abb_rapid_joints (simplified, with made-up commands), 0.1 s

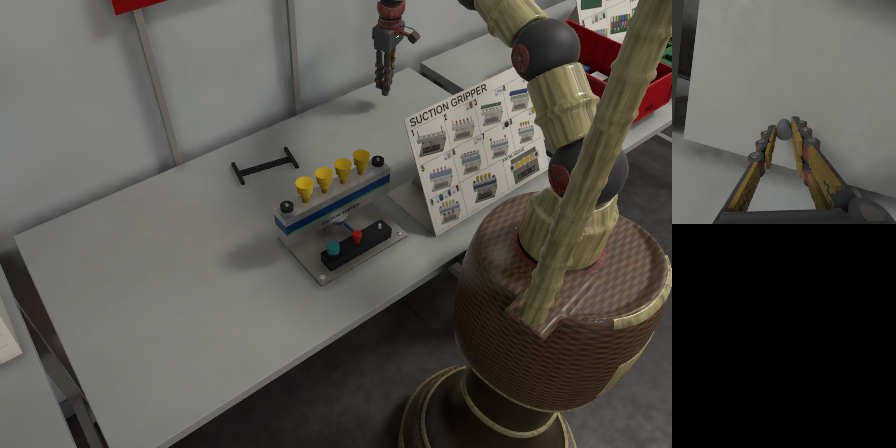R joints 22 52 17 50 0 60 -35, 764 -297 91, 0 0 -100, -22 98 0, 24. Torso joints 284. Base. Camera -195 831 1018, 50 -48 -72, -70 -72 -1
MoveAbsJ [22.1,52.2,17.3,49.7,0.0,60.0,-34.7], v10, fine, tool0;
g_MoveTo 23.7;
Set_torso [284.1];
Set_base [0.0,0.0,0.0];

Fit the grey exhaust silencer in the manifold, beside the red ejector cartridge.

MoveAbsJ [20.3,43.0,21.1,58.4,0.0,56.9,-38.4], v400, fine, tool0;
g_MoveTo 13.9;
Set_base [0.0,-0.2,0.0];
